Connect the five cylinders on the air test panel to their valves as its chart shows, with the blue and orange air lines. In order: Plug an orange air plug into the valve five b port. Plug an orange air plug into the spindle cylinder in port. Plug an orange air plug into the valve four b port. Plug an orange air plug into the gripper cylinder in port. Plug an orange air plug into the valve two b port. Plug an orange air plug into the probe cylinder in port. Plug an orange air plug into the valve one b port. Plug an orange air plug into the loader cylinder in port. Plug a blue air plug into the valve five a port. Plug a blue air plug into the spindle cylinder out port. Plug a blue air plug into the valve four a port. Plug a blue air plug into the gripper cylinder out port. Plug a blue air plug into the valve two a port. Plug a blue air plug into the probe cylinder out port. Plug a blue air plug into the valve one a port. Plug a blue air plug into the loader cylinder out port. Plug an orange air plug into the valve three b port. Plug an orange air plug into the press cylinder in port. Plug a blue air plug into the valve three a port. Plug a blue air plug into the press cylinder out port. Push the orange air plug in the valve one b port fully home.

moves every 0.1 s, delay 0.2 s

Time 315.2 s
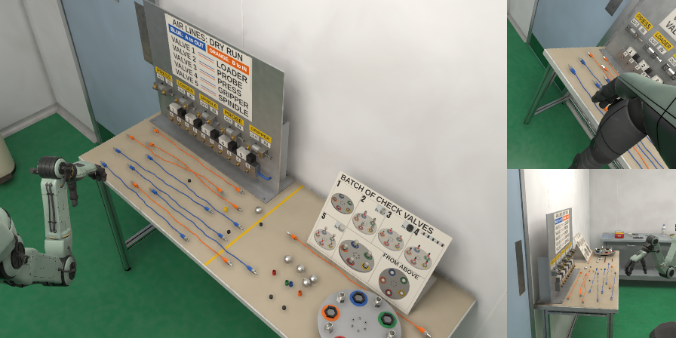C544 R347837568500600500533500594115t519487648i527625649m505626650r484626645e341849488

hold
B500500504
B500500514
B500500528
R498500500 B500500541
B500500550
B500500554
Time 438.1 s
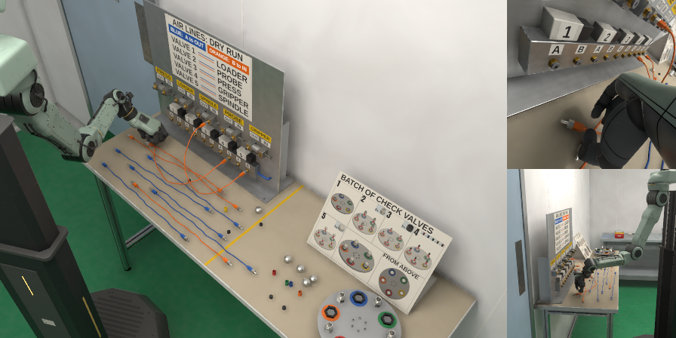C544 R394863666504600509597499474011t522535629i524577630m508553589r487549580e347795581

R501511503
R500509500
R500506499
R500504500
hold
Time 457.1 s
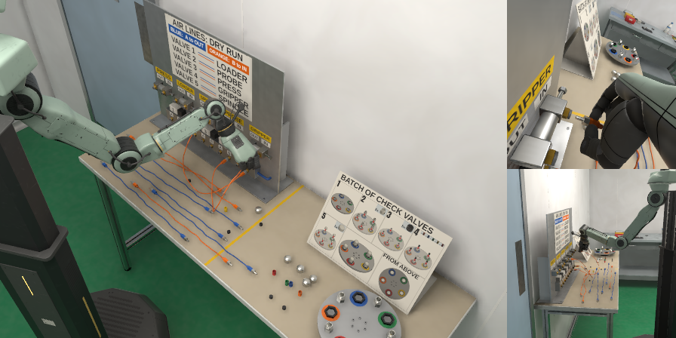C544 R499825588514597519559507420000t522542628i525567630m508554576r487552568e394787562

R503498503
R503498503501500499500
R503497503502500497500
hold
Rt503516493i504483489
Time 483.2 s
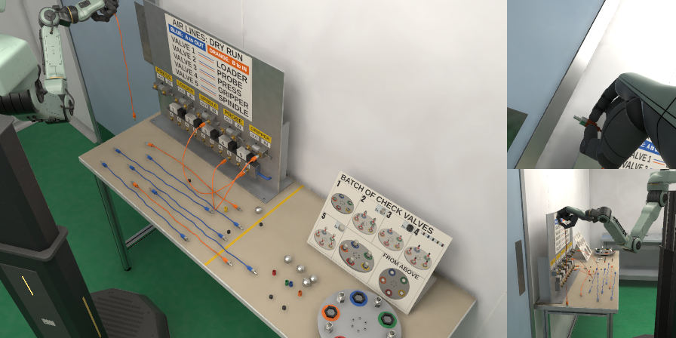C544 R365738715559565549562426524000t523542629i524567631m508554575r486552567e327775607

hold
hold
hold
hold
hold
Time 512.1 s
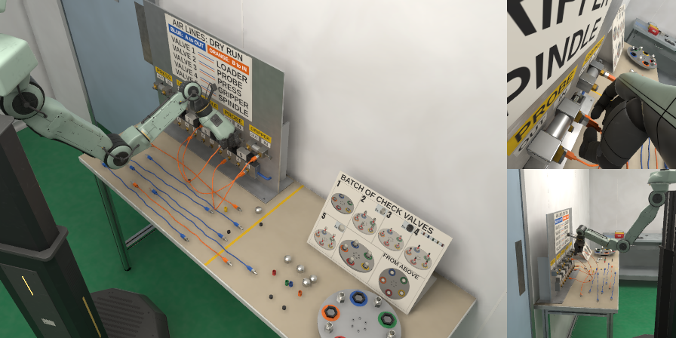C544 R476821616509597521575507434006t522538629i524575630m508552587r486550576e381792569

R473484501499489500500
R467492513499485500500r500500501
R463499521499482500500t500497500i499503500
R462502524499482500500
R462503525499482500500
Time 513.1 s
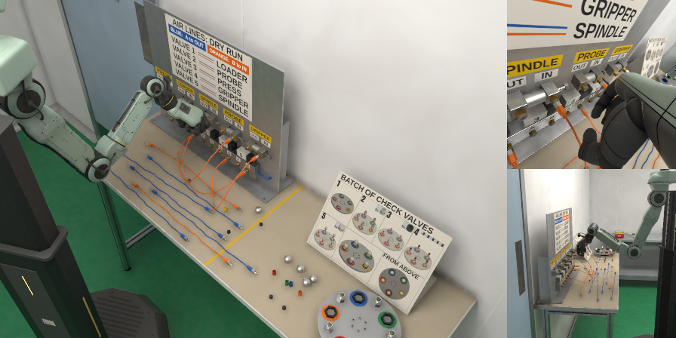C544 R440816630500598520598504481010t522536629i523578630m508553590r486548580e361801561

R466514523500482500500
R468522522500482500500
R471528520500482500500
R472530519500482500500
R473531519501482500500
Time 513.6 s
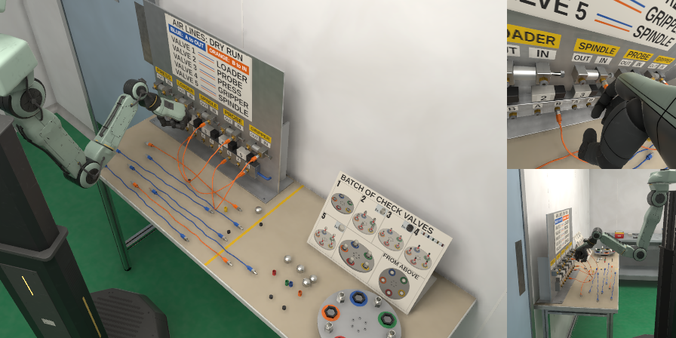C544 R420824643494598517599503516010t522536629i523578630m508553590r486548580e353804556

R473532518501482500500
R473532518501482499500
R473532519501482499500
R473532519501482499500
R473532518501482500500
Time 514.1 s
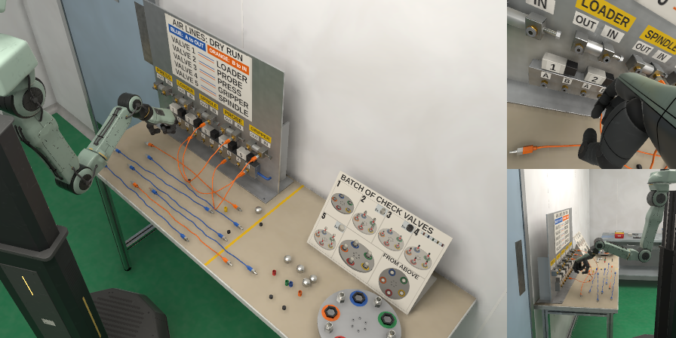C544 R405841653490599514587501549010t522536629i523578630m508553590r486548580e348805551

R476531516501484500500
R482528512501486500500
R489524508501489500500
R496521504501494500500
R500515501501497500500
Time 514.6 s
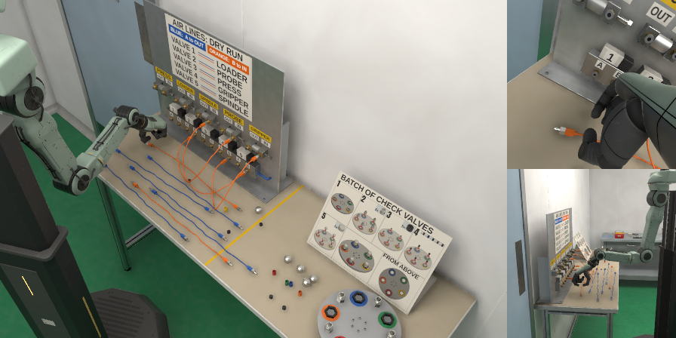C544 R392857661488599511568501573010t522536629i523578630m508553590r486548580e347805551

hold
R500501499
hold
hold
R496506504
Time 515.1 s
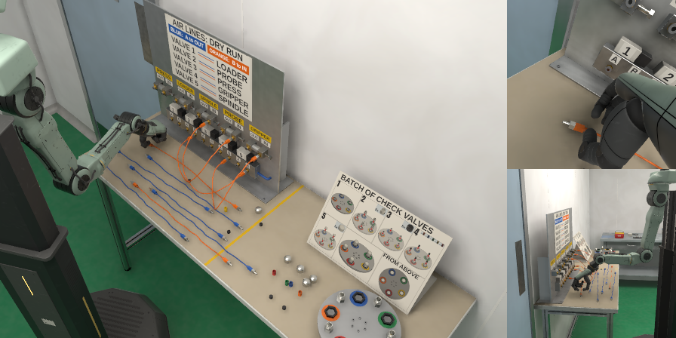C544 R392863662487599511565500576010t522536629i523578630m508553590r486548580e347805551

R492513508500501500500
R493514506
R497512502
R500509500
R501507500
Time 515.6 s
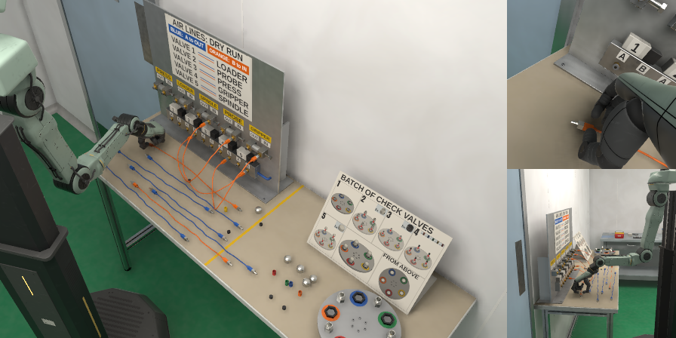C544 R389868664487599511565500576010t522536629i523578630m508553590r486548580e347805553

R500504500
R500502500
Rt500502500i500498500
Rt500505500i500495500
hold
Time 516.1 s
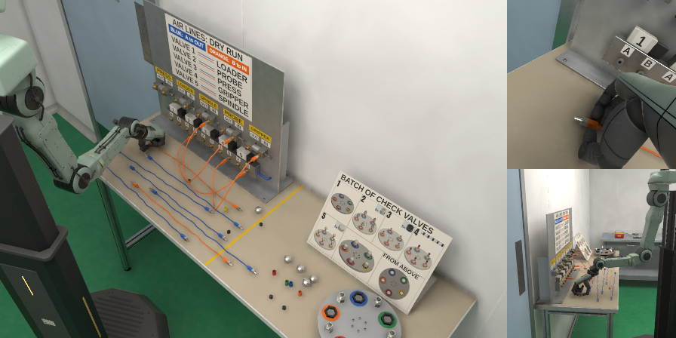C544 R389870664487599511565500576010t522536628i523577630m508553590r486548580e347805553

Ri501495500
Ri501495500
Ri501495500
Rt500497500i500499500
Rt501504498i501495497m500500498r500500498
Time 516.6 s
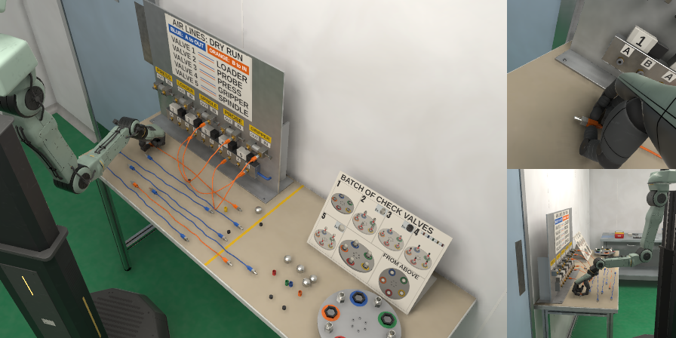C544 R389870664487599511565500576002t522540628i524571631m508553590r486548580e347805553

Rt502511494i502489493m500499496r500500496
Rt502517492i503485491
R500499500m500500496r500500496
R500496500t502517492i502484492m500500496r500500497
R500494500m500500496r500500497
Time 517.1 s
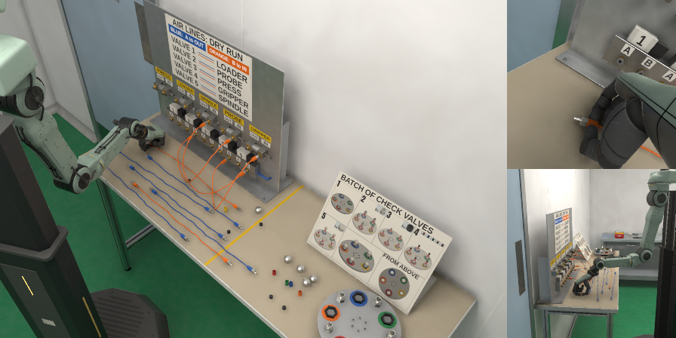C544 R389870664487599511565500576000t522542627i527568629m508552586r486548576e347805553

R502490499t502515493i500485493m500500496r500501497
R504487498t501511495i499489495m500500496r500501497
R504487498t501507497i499493497m500500496r500501497
R503488498m500500496r500501497
R501493499m500501497r500501497
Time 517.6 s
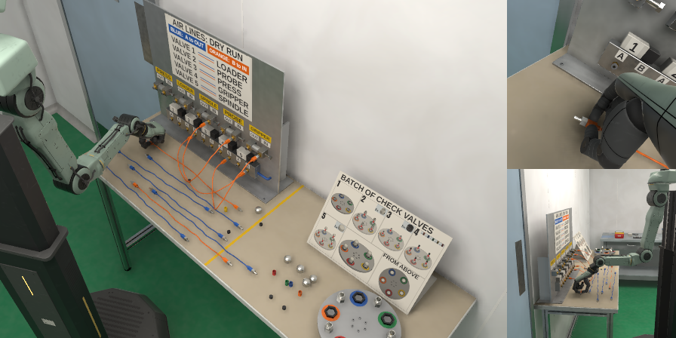C544 R391865663487599511566500576000t522542628i524568631m508552579r486550571e347805552

Rr500501498
hold
hold
R495492505501501500500
R490485511502501499500
R485479516503502497500
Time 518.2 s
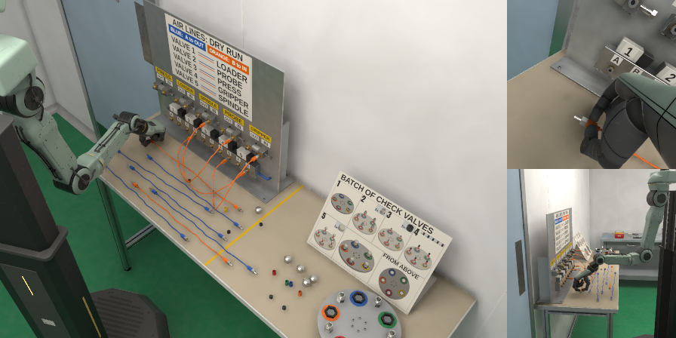C544 R391863663487599511566500575000t522542628i524568631m508553576r486551568e347805552

R481475519504503496500
R478469523505504495500i502492495m500501500r500501499
R476465526506504494500t502510495i502490494
R474463527506504494500t502511494i502489493r500501500
R474463526506505494500t502513493i502487492
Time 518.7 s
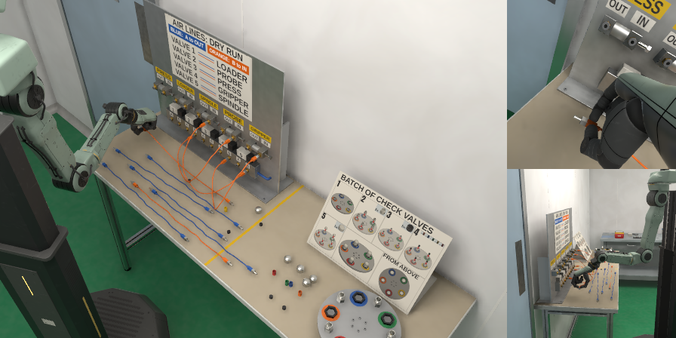C544 R381848674495598520569489571000t522542628i525568631m508554576r486551567e344805556

R476462526506505494500t502515492i503485490
R477460526506504494500t502517491i503484489
R479459525506504494500
R481459524506504494500t502518491i502482489
R482458524506504493500
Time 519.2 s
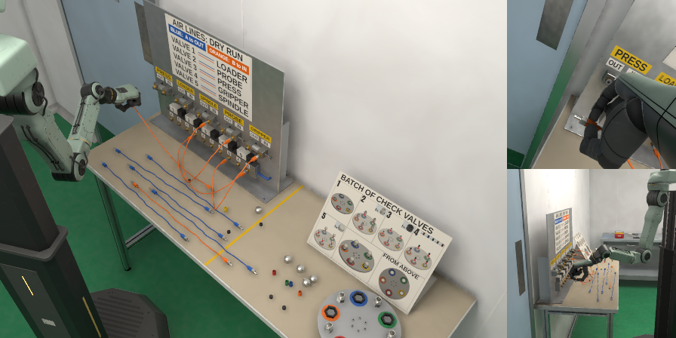C544 R368827689509595531573473562000t523543628i527568631m508554576r486552568e340802567

R484457523506505493500
R485455521506505493500
R487454521505504493500
R489454520505504493500t502515493i503485491m500500499r500500499
R491453519505505493500t502510495i502489494m500501498
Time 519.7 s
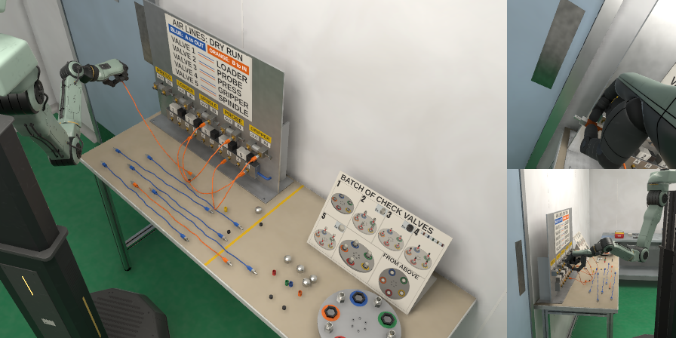C544 R360802702524588540574456552000t523543628i524567631m508554576r486552568e334795581

R491453519505505493500t501508496i501491495
R491453518506505493500m499500500
R491453518506504493500m500499501
R492453518505504493500
R492452518505505492500
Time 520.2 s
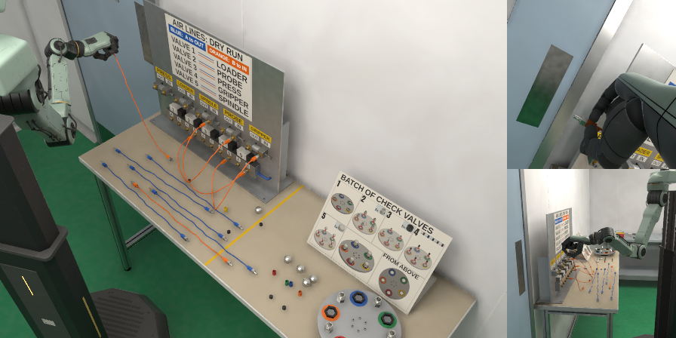C544 R355776713540580546571442539000t523542629i524567631m508555575r486552567e327785596

R492453518505505492500
R492458517504504493500
R493463515504503494500
R495469512504503495500
R496476509503502496500
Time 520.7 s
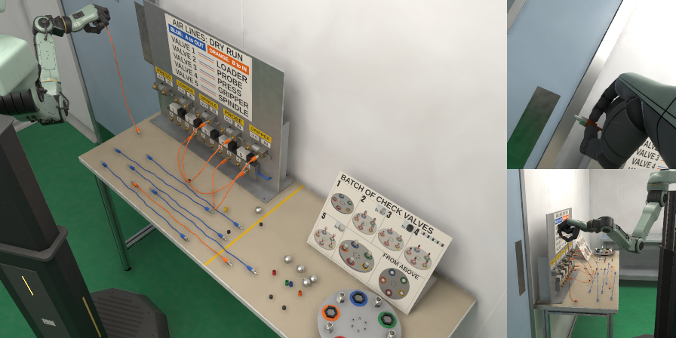C544 R351750722554569548565430528000t523542628i524567631m508554575r486552567e321772609

R498487505
hold
hold
hold
hold
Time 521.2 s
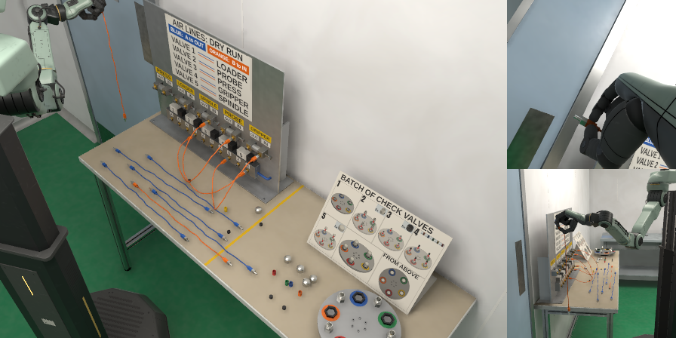C544 R350742726558565549563426524000t523542628i524567631m508554575r486552567e319767613

hold
R501500499
hold
hold
hold
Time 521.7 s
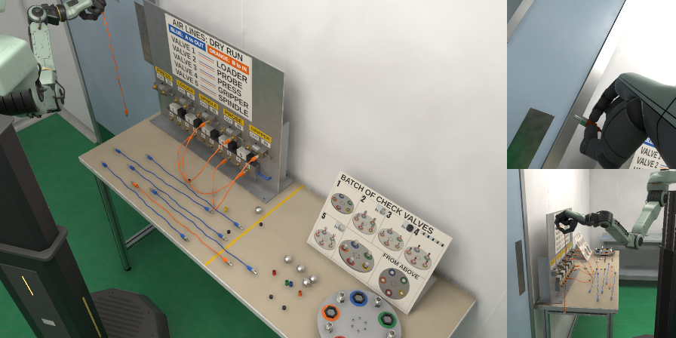C544 R350742726558565549563426524000t523542628i524567631m508554575r486552567e319768612

R507499490499503501500
R515498480499505502500
R521497472499506504500
R524497467498506505500t501511496i502489494r500500501
R527500461497508506500t502512494i503488492
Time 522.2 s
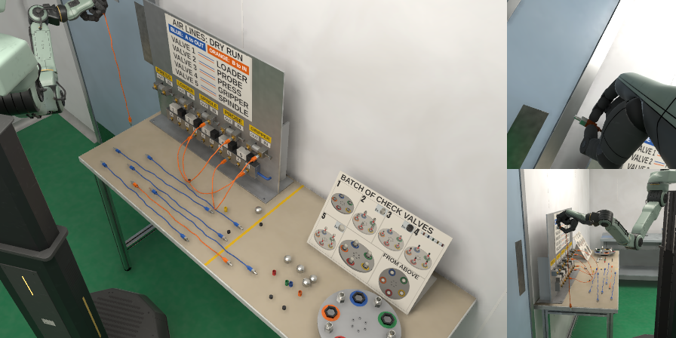C544 R355742720559567546565428522000t523542628i524567631m508554575r486552567e321770611

R528503457497509506500t502514493i503486491
R524510455497509507500t502516492i503484490
R520516453498510507500t502518491i502483489
R514523455498510507500t502519490i502482488
R510530457498510507500
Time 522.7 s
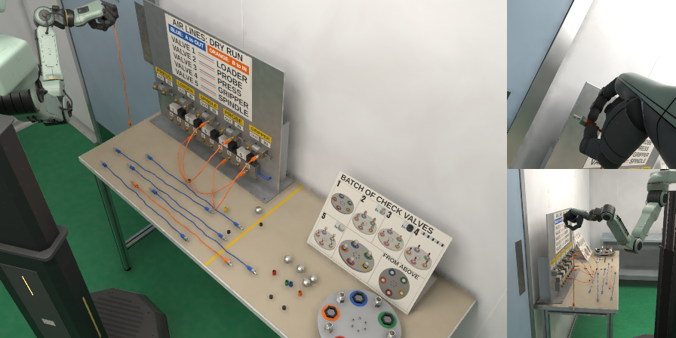C544 R368744697555576535577437515000t523542629i527567631m508554575r486552568e327779603

R509535460498510507500i504482488
R510538463498510507500
R513541466499510507500
R515542468499509507500
R516543470499509507500
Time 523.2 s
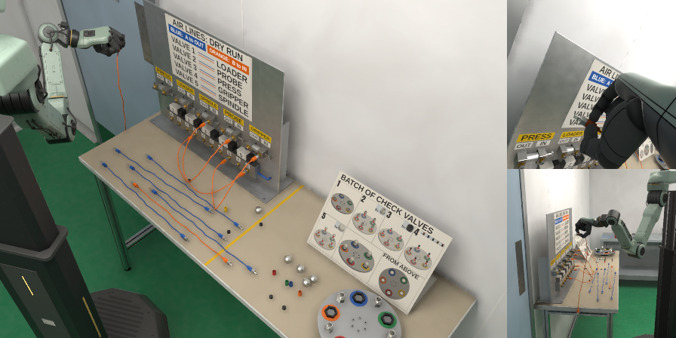C544 R373761676550583525585447503000t523542629i525567631m508554575r486552568e330788593

R516543472500509507500
R517546476501509507500
R518547480501509507500
R518548486500510507500
R519550491501511508500
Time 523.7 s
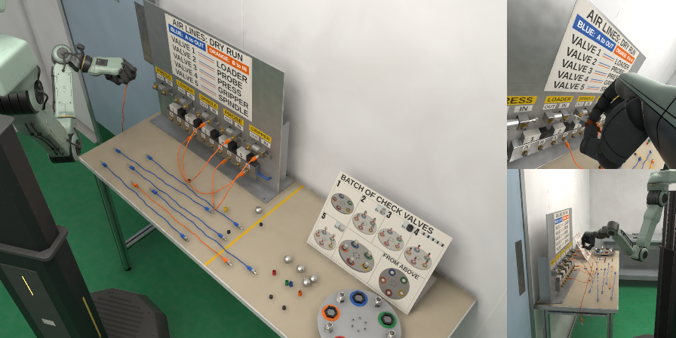C544 R383788658542589518591460486000t523542629i525567631m508554575r486552568e337798575

R519551497501512509500
R518550502501512509500
R518550506502513509500
R518549509503514510500
R518547510503515510500
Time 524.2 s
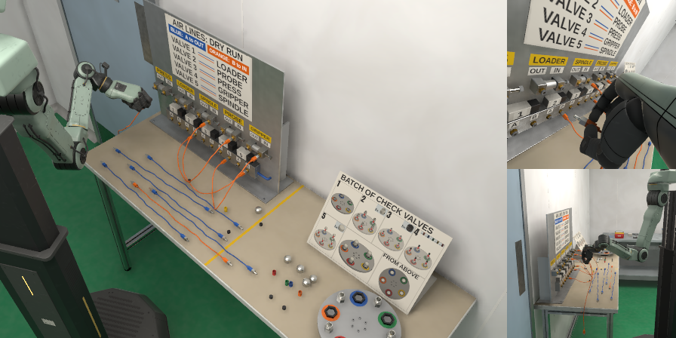C544 R393816656530594512591475465000t523542629i525567631m508554575r486552568e342799575

R518545512503515510500
R518541514504514510500
R519536515505514509500
R519529517505512508500
R517523517504510507500
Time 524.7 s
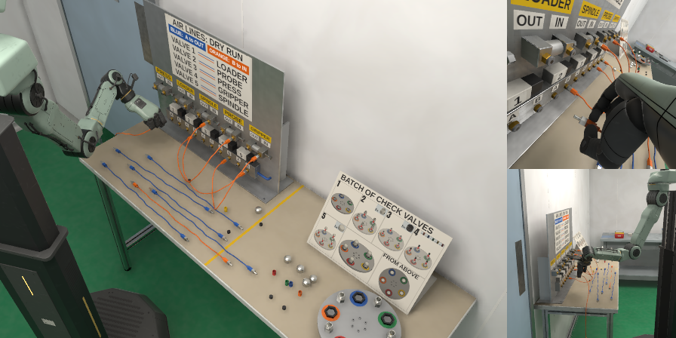C544 R402842662516598511580494440000t523542629i525567631m508554575r486552568e351791588

R514517514503507505500
R511513511502504503500
R506507507501502501500
hold
Rt502518491i504483489
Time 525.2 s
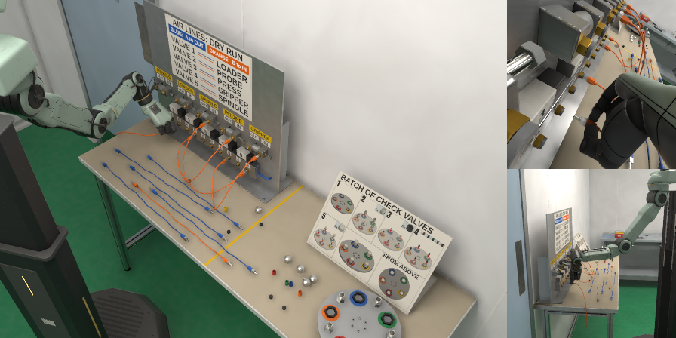C544 R410853670508599514569505428000t523542629i525567631m508554575r486552568e358781600

Rt502513493i503486491r500500499
Rt501509496i502490494m500501499
Rt501508496i502491495
hold
R500500500501500500500m500500501
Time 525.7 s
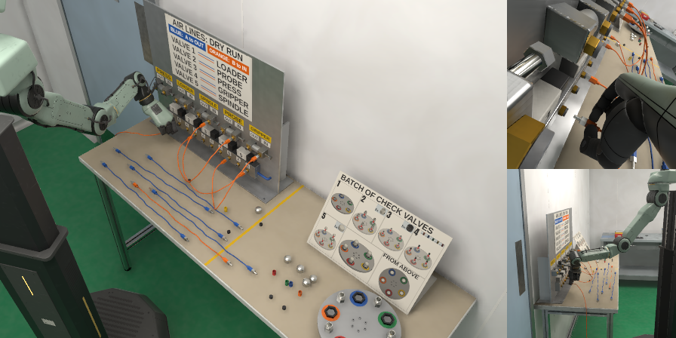C544 R410853670509599515569505428000t523542629i524567631m508554575r486552567e358781600

R502500501501498500500
R504499503502497499500
R504499504502496498500
R503500503502496499500
R503500503
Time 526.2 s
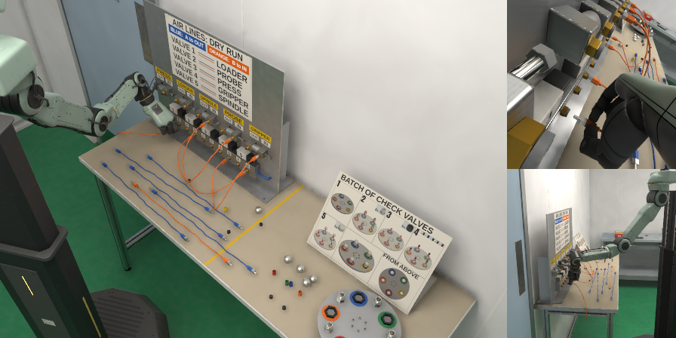C544 R411853671509598517572506430000t523542629i525567631m508555575r486552567e358783598

R504499503
R504499504500500499500
R503500504
R502500503t501509496i502490494r500500501
Rt501511495i502488493
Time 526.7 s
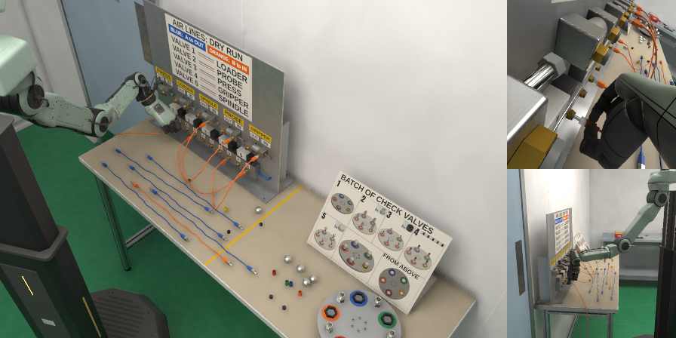C544 R413853673510598518573505432000t523542629i525567631m508555576r486552567e358782599

Rt501513494i502487492
Rt502515492i503485490
Rt503517491i504484489
Rt503518490i504482488
Rt503519490
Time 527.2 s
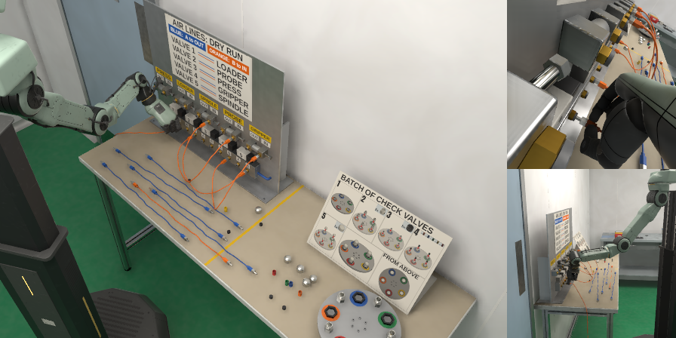C544 R413853674510598518573505432000t522542629i524567631m508555576r486552568e358781599

hold
hold
hold
hold
hold
